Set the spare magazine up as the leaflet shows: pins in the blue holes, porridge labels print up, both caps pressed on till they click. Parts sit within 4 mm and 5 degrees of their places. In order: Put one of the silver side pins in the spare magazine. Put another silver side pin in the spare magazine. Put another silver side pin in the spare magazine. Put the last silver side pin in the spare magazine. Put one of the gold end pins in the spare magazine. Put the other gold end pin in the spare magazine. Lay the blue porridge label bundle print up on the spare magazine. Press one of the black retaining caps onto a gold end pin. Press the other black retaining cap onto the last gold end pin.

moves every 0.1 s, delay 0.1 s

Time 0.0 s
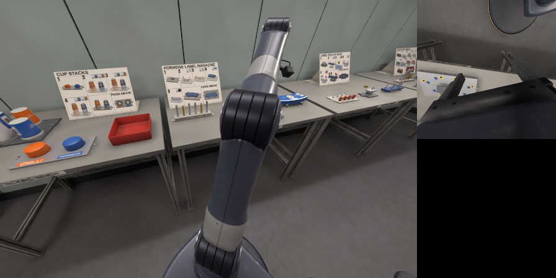C540 R552564379500600500427500431110e521534306 E456540

hold
B501497498
B504490492
B507479484
B510469476
B513460468
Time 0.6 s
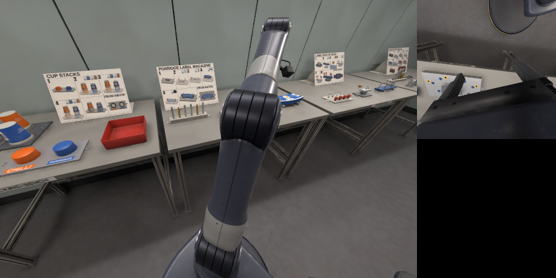C540 R552564379500600500427500431110e520534305 E456540

B516452462
B518445457
B519441454
B520438451
R500500500 B520437450
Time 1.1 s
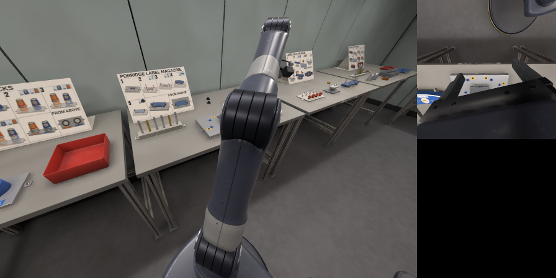C540 R552564379500600500427500431110e519534303 E456540

B520436449
B519438452
B519442455
B517450460
B514457466
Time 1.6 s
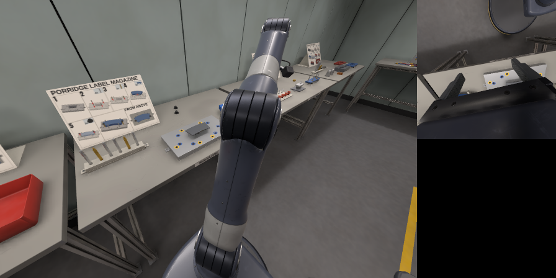C540 R552565379500600500427500431110e519534303 E456540

B511465472
B509473479
B506483487
hold
hold
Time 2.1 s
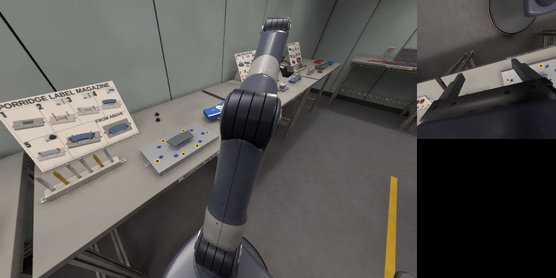C540 R551565379500600500427500431110e520534305 E456540

hold
hold
hold
hold
E503500
E521499
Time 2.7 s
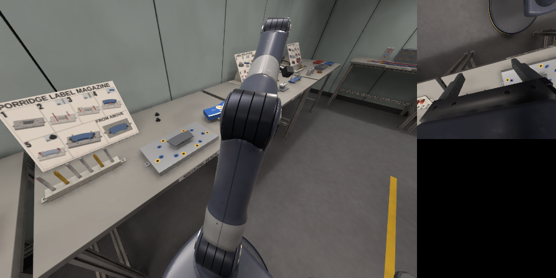C540 R552564379500600500427500431110e521534306 E456540

E551498
E582497
E597497
E591497
E565498
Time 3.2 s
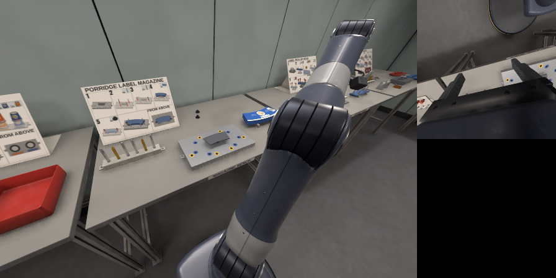C539 R599565354500600500409500459110e545534295 E476539

hold
hold
hold
hold
hold
hold
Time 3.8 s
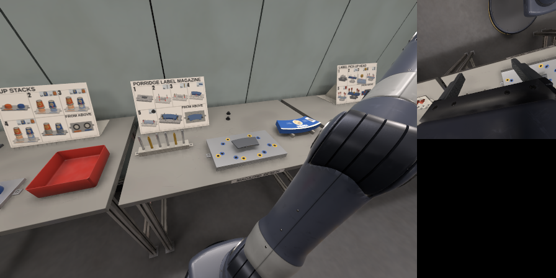C539 R619565335500600500403500476110e556534286 E486539

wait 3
Re498494499
Re497490498
R500501500e497488497
Re497487497
Re496485497
Re496483497
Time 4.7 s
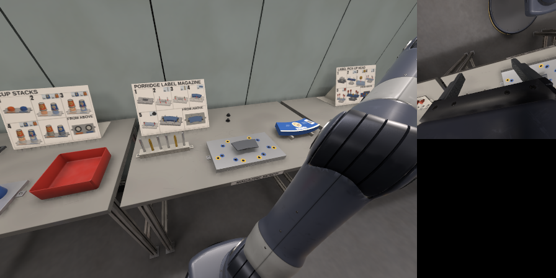C539 R619569335500600500403500476110e555534285 E486539

Re496482497
Re496481497
Re497479497
Re497478498
Re498478498
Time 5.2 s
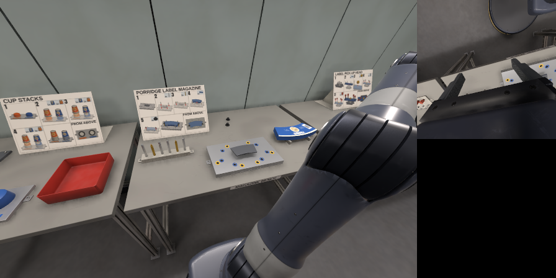C539 R619579335500600500403500476110e553533284 E486539

Re498478498
Re498478499
Re499479499
Re499480500
Re500480500
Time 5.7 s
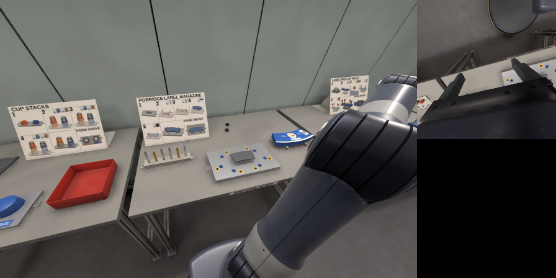C539 R619590335500600500403500476110e552533284 E486539

Re500480500
Re501480501
Re501479501
Re502479501
Re502481501
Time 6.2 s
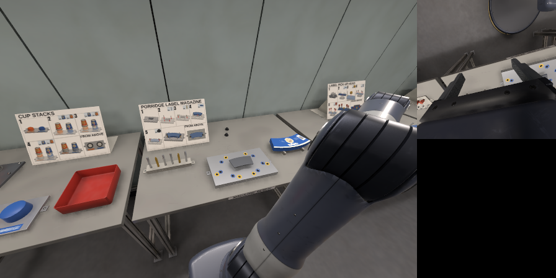C539 R619602335500600500403500476110e553533284 E486539

R499499500e502484501
Re501487501
Re501490501
Re501492501
hold
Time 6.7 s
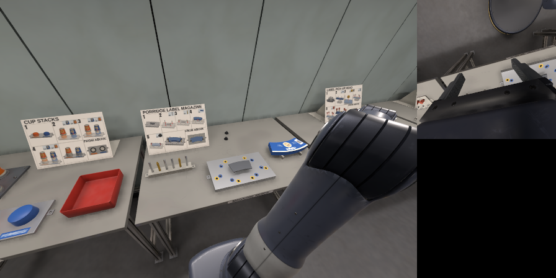C539 R619610335500600500403500476110e554533285 E486539

Re501495500
hold
hold
hold
hold
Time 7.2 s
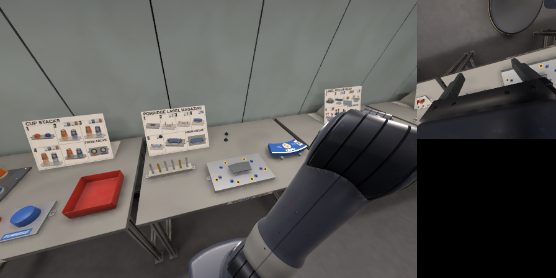C539 R619612335500600500403500476110e554533285 E486539

R498499501500498500500
R495500504500495500500
R490501508500490500500
R486501512500487500500
R484502514500485500500
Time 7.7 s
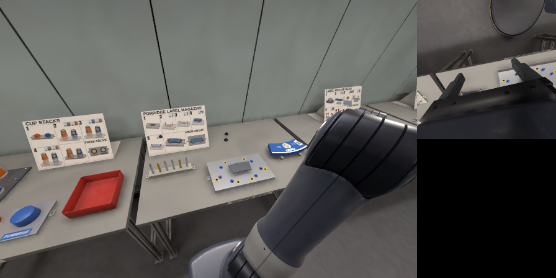C539 R616613338500600500406500465110e553533285 E486539

R484502515500484500500
R483502515500483500500
R483502515500483500500
R484502514500484500500
R484503515501484500500
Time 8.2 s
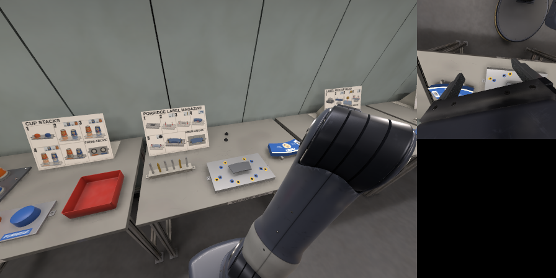C539 R607614346500600499421500439110e551533287 E486539

R484503515501484500500
R484503514500483500500
R484503514500483501500
R484502514500483501500
R483502515500484500500
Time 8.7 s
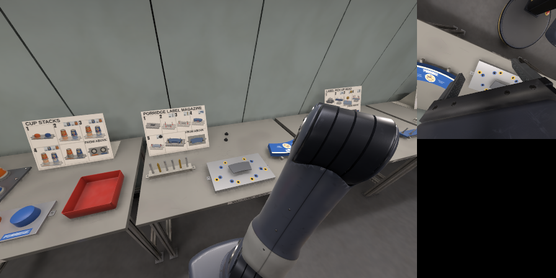C539 R598616354500600500444500417110e549533290 E486539

R483502514500484500500
R484502514500484500500
R483502515501483500500
R483503515501484500500
R483503515500484500500
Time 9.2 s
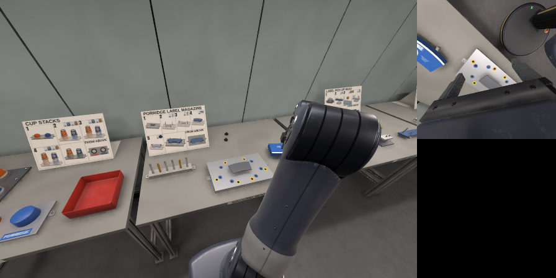C539 R589617362500600500473500404110e547534293 E486539

R484502515500483500500
R484502514500483500500
R484503514500484500500
R483503514500484501500
R484503514501484501500
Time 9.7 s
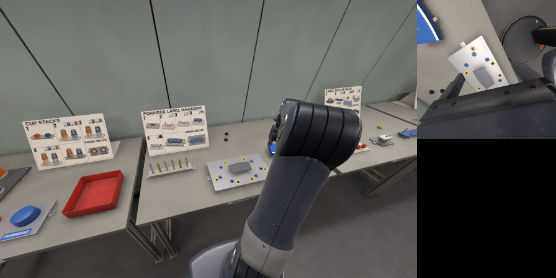C539 R581619371500600499503499400110e546535297 E486539

R486502513501485500500
R490501509500489500500
R494500505500494500500
R497500502
hold
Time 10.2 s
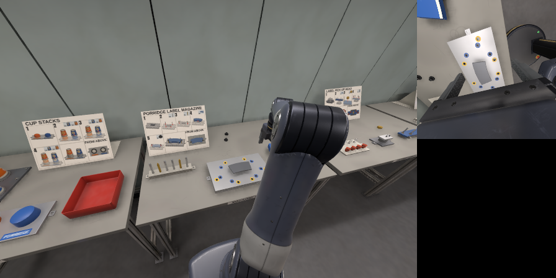C539 R575620376500600500524500403110e545536301 E486539

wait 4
R500499499
hold
hold
hold
R495501500
R487502501
R476503502
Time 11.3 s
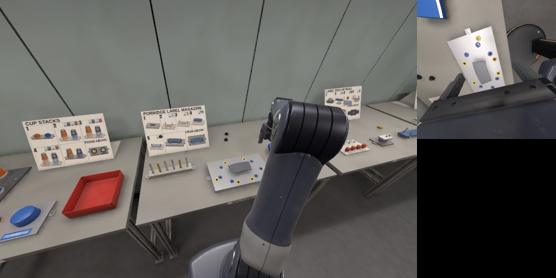C539 R574620376500600500523500403110e545536301 E486539

R467505503
R461507504
R459507505
R458506505
R458507504
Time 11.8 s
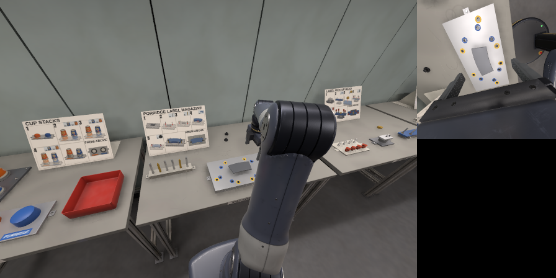C539 R556623378500600500523500403110e539535301 E486539

R458507504
R459507504500499501500
R460507504
R463506503
R474504502
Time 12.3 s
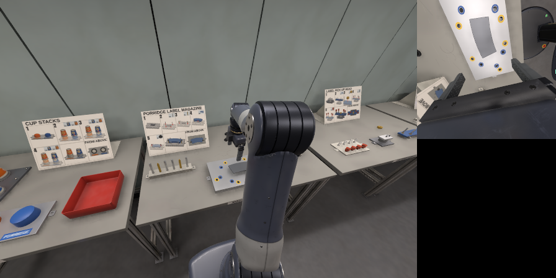C539 R533627381500600500524500403110e532536303 E486539

R484503501
R493501500
hold
hold
hold
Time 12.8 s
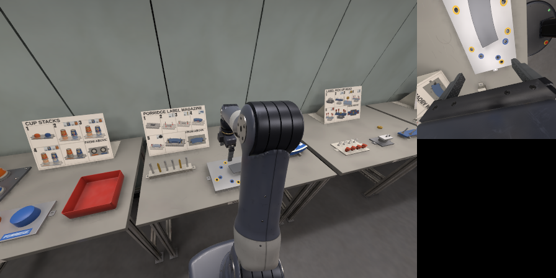C539 R525629382500600500524500403110e530537304 E486539

R495501500500500500496
R487502501500500500487
R475504503
R465505504500500500488
R459506505
R456506506500500500486
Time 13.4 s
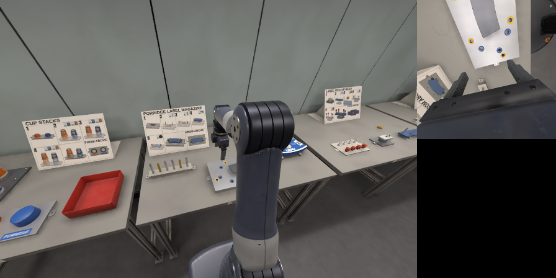C539 R515631383500600500524500403088e526538307 E486539

R456507505
R455507505500500501487
R456507505
R456507505501501500488
R458506505
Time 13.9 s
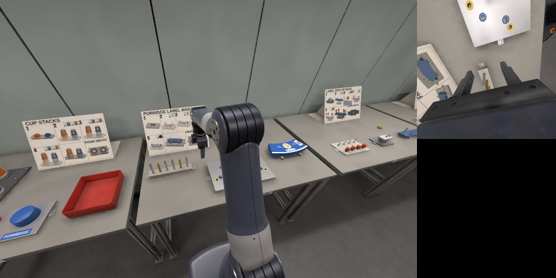C539 R490635387500600499524499403064e516543313 E486539

R461505506500500501496
R472504504
R484503502
R493501500
hold
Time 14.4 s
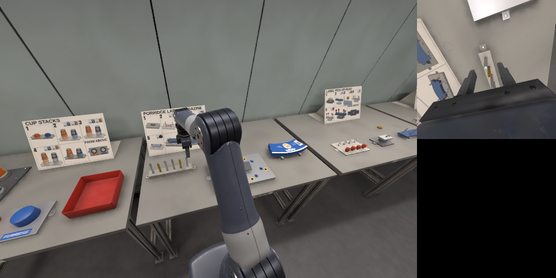C539 R473638389500600500524500403051e507548318 E486539

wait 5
R501499500
hold
hold
hold
R501503499500500500497
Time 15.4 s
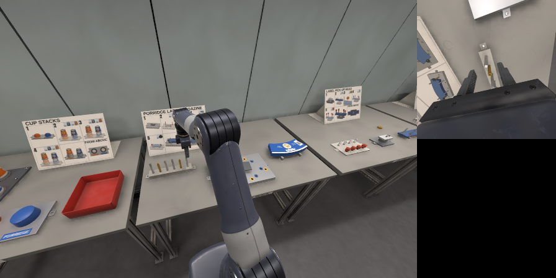C539 R472638389500600500524500403051e507549318 E486539

R500507499500500500491
R500514499
R499521499501500500493
R499525499
R498525500500500500494
